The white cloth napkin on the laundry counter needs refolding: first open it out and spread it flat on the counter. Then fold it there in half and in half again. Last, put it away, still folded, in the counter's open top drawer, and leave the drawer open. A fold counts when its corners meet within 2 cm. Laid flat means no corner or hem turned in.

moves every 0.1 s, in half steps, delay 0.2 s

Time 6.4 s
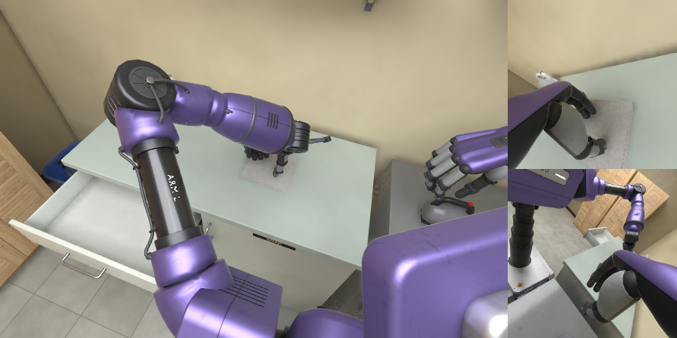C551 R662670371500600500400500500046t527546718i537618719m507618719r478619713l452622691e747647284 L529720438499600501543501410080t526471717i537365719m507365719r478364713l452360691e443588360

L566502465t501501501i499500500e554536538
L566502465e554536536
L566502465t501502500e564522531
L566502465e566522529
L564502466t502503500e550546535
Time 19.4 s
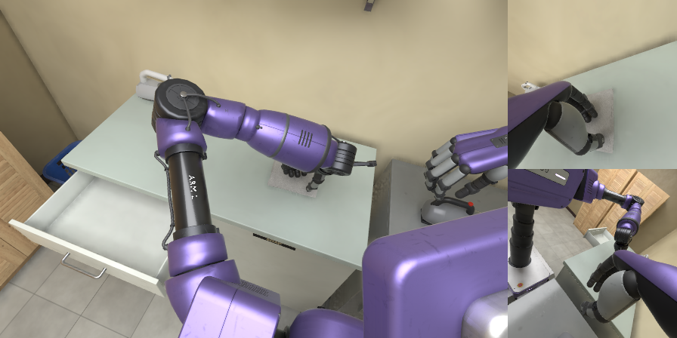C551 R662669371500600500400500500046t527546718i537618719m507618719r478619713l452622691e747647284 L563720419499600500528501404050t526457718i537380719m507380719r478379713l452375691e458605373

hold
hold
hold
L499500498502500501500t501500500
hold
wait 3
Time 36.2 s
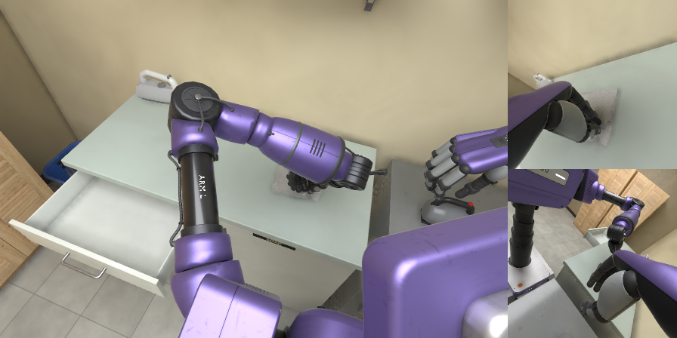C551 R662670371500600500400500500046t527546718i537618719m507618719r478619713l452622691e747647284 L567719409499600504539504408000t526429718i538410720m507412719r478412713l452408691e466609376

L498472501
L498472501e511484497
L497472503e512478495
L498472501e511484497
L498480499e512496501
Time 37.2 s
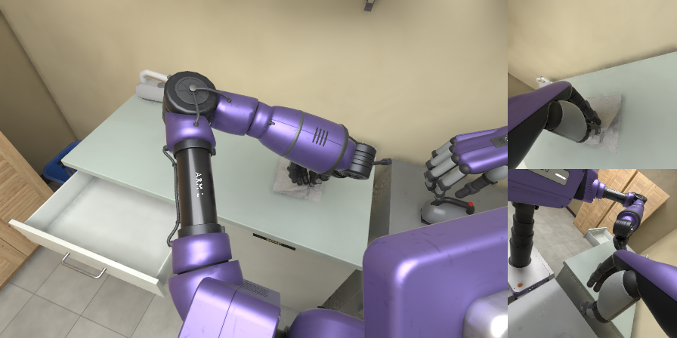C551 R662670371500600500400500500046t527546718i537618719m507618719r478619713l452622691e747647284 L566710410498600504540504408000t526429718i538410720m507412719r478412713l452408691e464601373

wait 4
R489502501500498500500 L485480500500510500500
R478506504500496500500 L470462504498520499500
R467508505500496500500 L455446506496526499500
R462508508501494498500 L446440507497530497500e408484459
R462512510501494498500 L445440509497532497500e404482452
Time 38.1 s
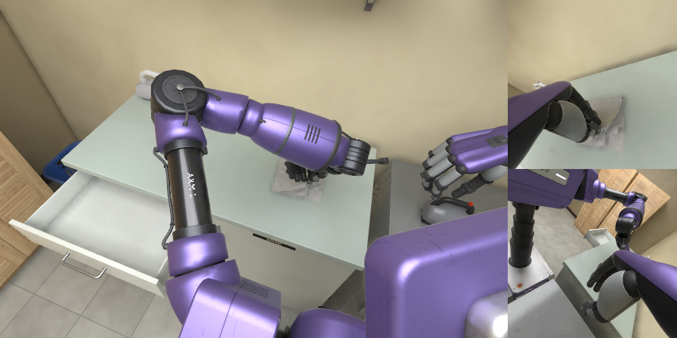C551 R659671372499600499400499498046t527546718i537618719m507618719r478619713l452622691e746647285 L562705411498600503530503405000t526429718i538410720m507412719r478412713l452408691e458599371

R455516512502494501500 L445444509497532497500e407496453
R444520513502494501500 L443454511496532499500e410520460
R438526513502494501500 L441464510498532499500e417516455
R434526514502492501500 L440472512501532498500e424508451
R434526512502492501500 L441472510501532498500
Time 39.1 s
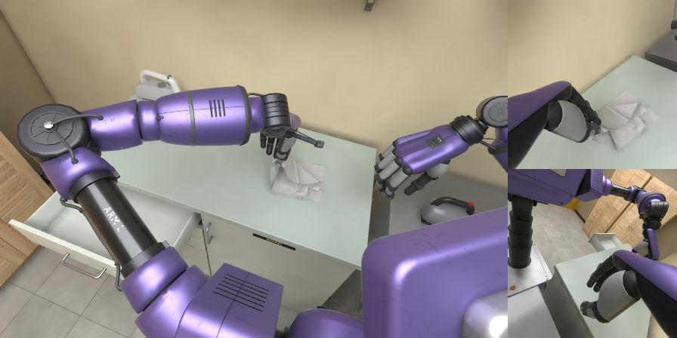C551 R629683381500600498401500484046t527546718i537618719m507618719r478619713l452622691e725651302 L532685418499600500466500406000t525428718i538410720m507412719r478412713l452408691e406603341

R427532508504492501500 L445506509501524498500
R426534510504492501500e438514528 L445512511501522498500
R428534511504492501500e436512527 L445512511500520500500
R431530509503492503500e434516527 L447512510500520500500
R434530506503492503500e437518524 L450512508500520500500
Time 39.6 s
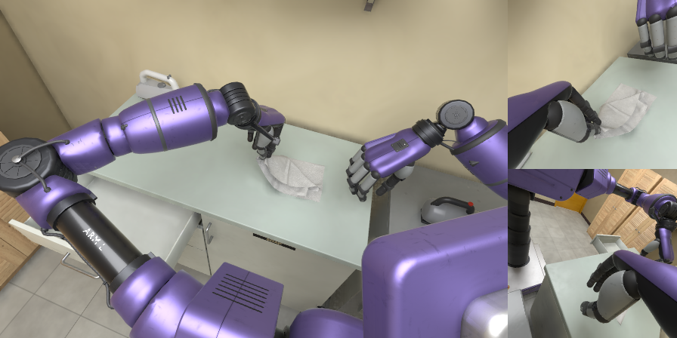C551 R609693385501600499403500475046t527546718i537618719m507618719r478619713l452622691e711654310 L517686422500600500443500418000t525428718i538410720m507412719r478412713l452408691e391616330

R442528506504494501500 L454510508500516500500
R451522505504494501500 L463506504498512499500
R473510501 L481502501
L496500499499500502500
L501498496
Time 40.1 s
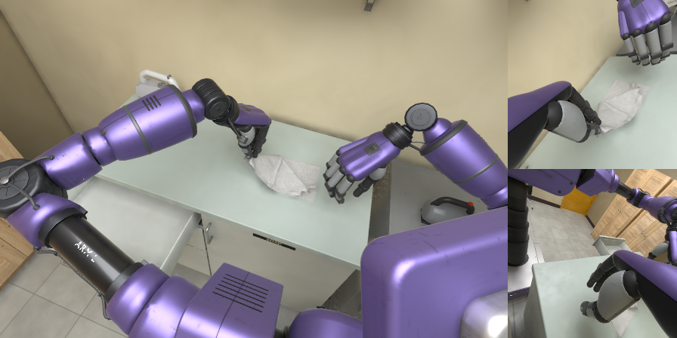C551 R594700388501600499405500468046t527546718i537618719m507618719r478619713l452622691e696656316 L506689425501600500430501429000t526428718i538410720m507412719r478412713l452408691e385625324

hold
R499498498
hold
L499498498500502500500
R499498498
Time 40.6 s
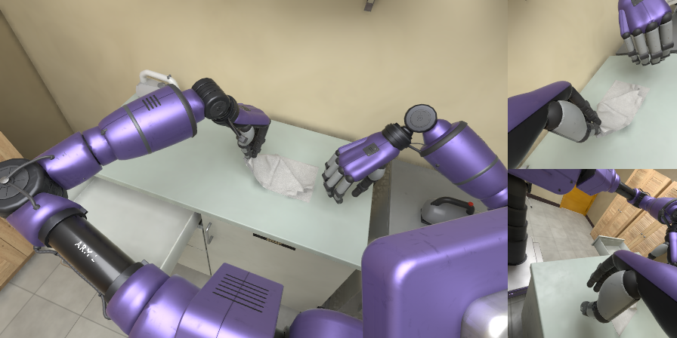C551 R594700388500600500405500469046t527546718i537618719m507618719r478619713l452622691e696656316 L506690425500600500430500428000t526428718i538410720m507412719r478412713l452408691e385625324

hold
hold
hold
hold
hold
hold
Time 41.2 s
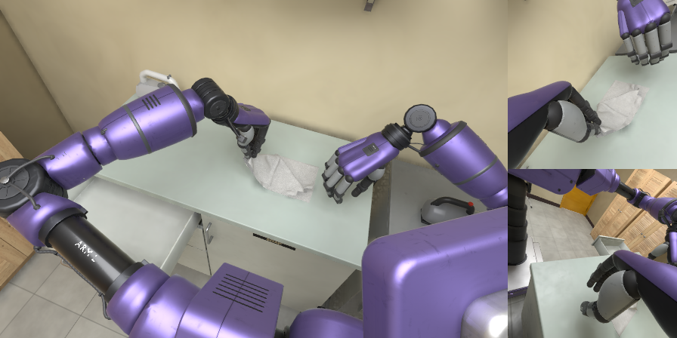C551 R593701388500600500405500469046t527546718i537618719m507618719r478619713l452622691e696656316 L506689425500600500430500429000t526428718i538410720m507412719r478412713l452408691e385625324

hold
hold
hold
hold
hold
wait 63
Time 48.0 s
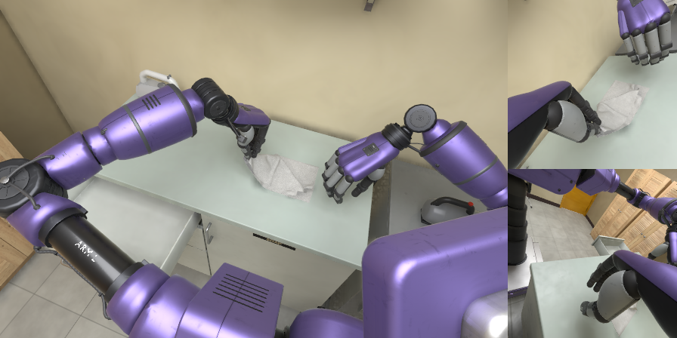C551 R593700388500600500405500469046t527546718i537618719m507618719r478619713l452622691e696656316 L506689425500600500430500429000t525428718i538410720m507412719r478412713l452408691e385625324

hold
hold
hold
hold
hold
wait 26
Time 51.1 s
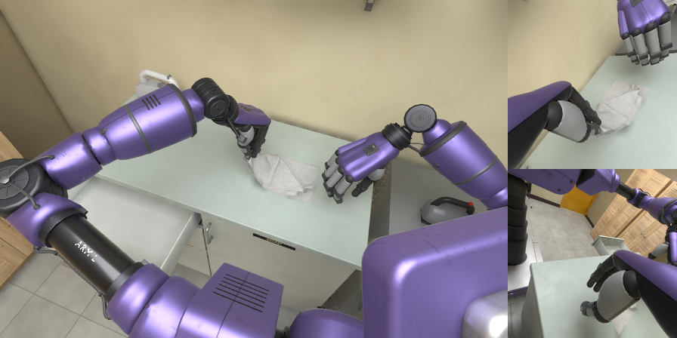C551 R593700388500600500405500469046t527546718i537618719m507618719r478619713l452622691e696656316 L506689425500600500430500429000t525428718i538410720m507412719r478412713l452408691e385625324

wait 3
R502494494499508502500 L504486493500498500500
R503492488501518504500 L509472490500496500500
R506488485500524508500 L514458487500496500500
R507486483499528510500 L518452487500496500500
R507484483499532510500e553522476 L518450487500494500500e527468531
R507486481499532510500 L518450487499494502500e528468533
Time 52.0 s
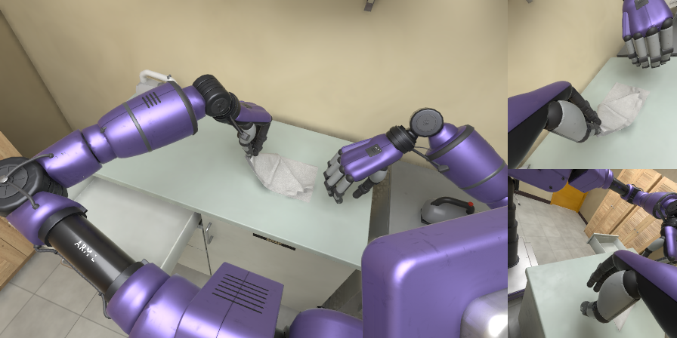C551 R594699386498600500402498480046t527546718i537618719m507618719r478619713l452622691e702659313 L507685423500600500431500427000t525428718i538410720m507412719r478412713l452408691e385623324

R507484481501530511500 L518448487499496502500
R507484481501530513500 L518448487500496500500
R507486481499530512500 L518448487500494500500
R506486481499530512500 L517448484499494502500
R504486480501530511500 L520440483500494500500
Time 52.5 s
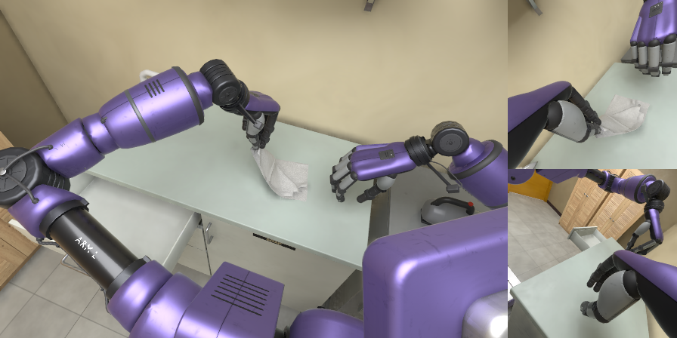C551 R595696382490599503401490511046t527546718i537618719m507618719r478619713l452622691e719662305 L512671421500600500435501424000t526428718i538410720m507412719r478412713l452408691e388617326

R502486478502530509500 L522434481500492500500
R497488474502530509500 L523424479502490501500
R495488474504530507500 L522416475502488501500e537448525
R494490471504528507500e529504477 L525408472504488499500
R492490469504528507500e522504481 L525406470504488499500
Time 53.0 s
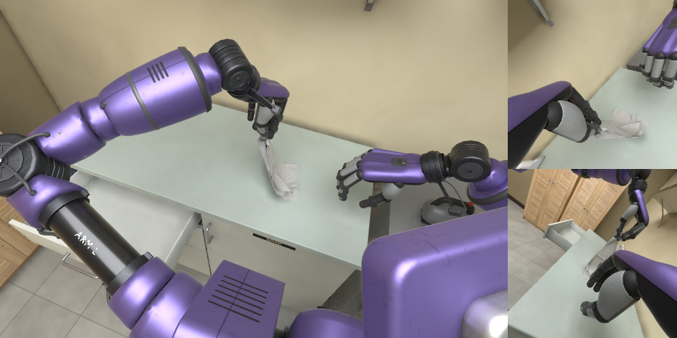C551 R595693378483598508410481540046t527546718i537618719m507618719r478619713l452622691e731665296 L518655416501600501442501419000t526428718i538410720m507412719r478412713l452408691e392608327

R490492468505528505500 L525404470502486499500
R490492470505528505500 L525404470502486499500
R490494470505528505500 L525404470502488501500
R490494470505528504500 L525404470504488501500e552430515
R489494472503526503500 L525410472504488501500e552436515
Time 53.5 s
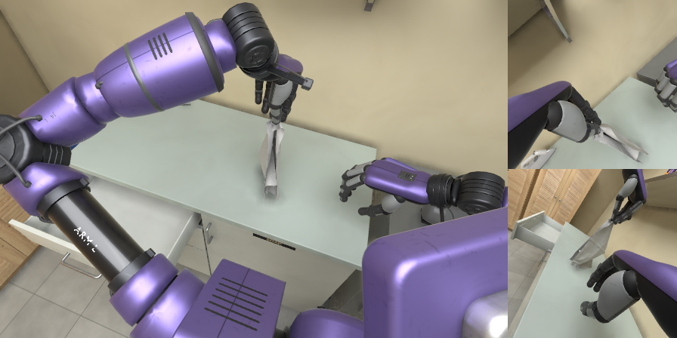C551 R593690372480596519429473565046t527546718i537618719m507618719r478619713l452622691e738665290 L525630409503600505454505411000t525428718i538410720m507412719r478412713l452408691e397595327

R489496474502522501500 L522418475502488501500e551440512
R490498478502520501500 L519430478502490501500e547446511
R492496483502516501500 L516442482502492501500
R495498488499508498500 L510466488
L502488494
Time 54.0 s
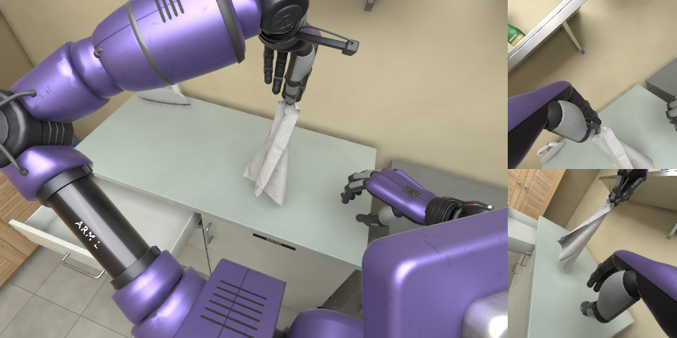C551 R591688366480594529450465579046t527546718i537618719m507618719r478619713l452622691e735670292 L531607403503600508465508407000t525428718i538410720m507412719r478412713l452408691e406579325

hold
R498502499499498498500
hold
L502496494501500498500
R499498498
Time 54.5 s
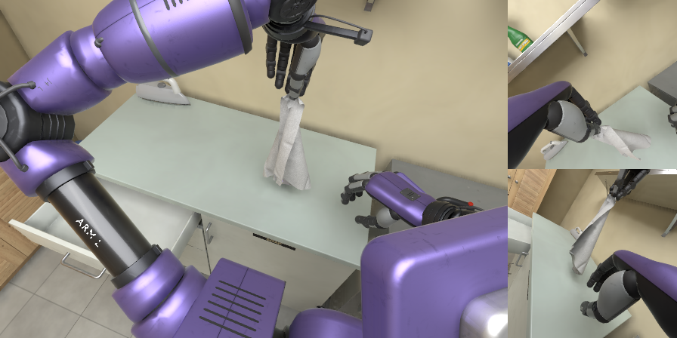C551 R591688365482594530453465581046t527546718i537618719m507618719r478619713l452622691e733669293 L531604402502600508466508406000t525428718i538410720m507412719r478412713l452408691e408576325

hold
L499498498
hold
hold
hold
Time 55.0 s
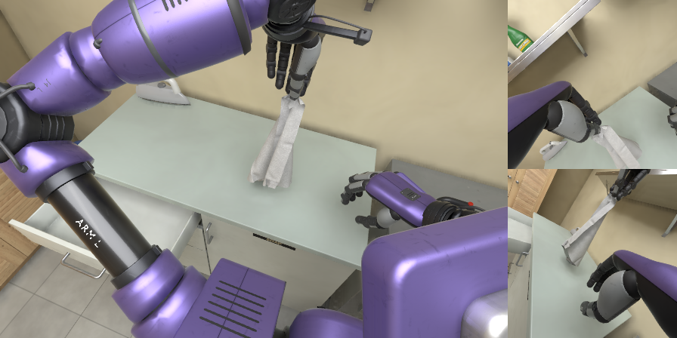C551 R591688365482594530453466581046t527546718i537618719m507618719r478619713l452622691e733669293 L532603402503600508466509406000t525428718i538410720m507412719r478412713l452408691e407576325

hold
hold
hold
hold
hold
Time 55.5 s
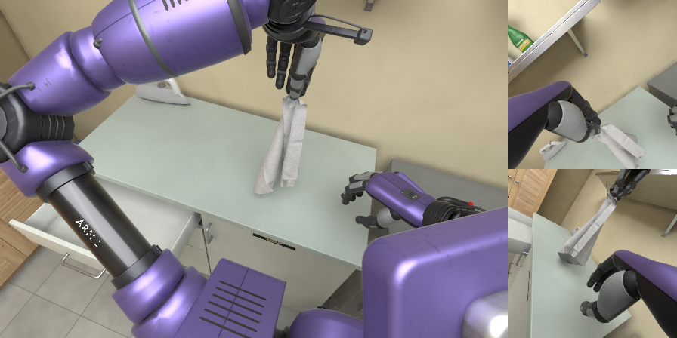C551 R591688365482594530453465581046t527546718i537618719m507618719r478619713l452622691e733669293 L532603402503600508466509406000t525428718i538410720m507412719r478412713l452408691e407576325

hold
hold
hold
hold
hold
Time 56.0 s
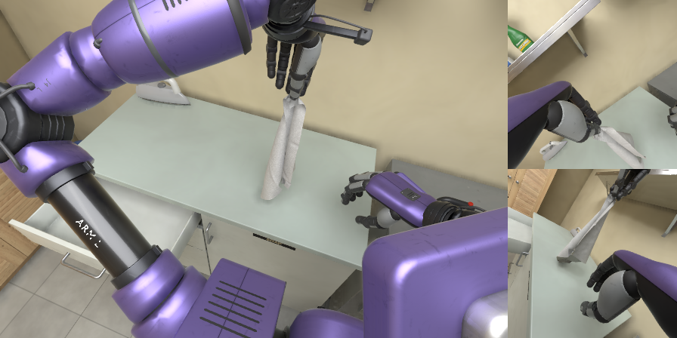C551 R591688365482594530453465581046t527546718i537618719m507618719r478619713l452622691e733669293 L532603402503600508466509406000t525428718i538410720m507412719r478412713l452408691e407576325

hold
hold
hold
hold
hold
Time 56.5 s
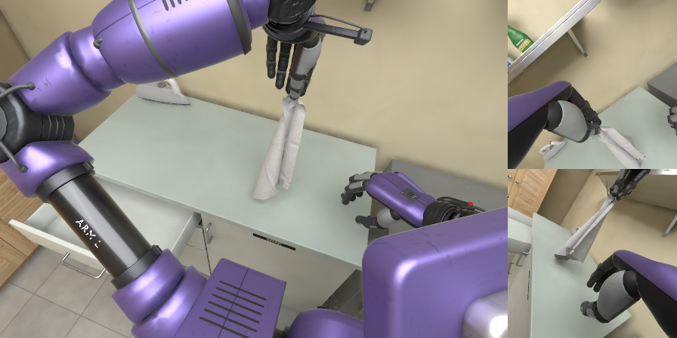C551 R591688365482594530453465581046t527546718i537618719m507618719r478619713l452622691e733669293 L532603402503600508466509406000t525428718i538410720m507412719r478412713l452408691e407576325

hold
hold
hold
hold
hold
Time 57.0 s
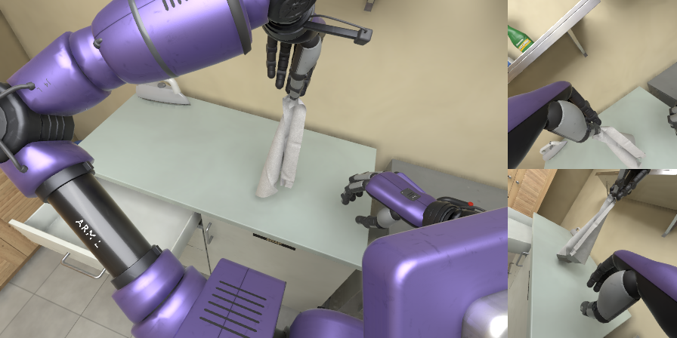C551 R591688365482594530453465581046t527546718i537618719m507618719r478619713l452622691e733669293 L532603402503600508466509406000t525428718i538410720m507412719r478412713l452408691e407576325

hold
hold
hold
hold
hold
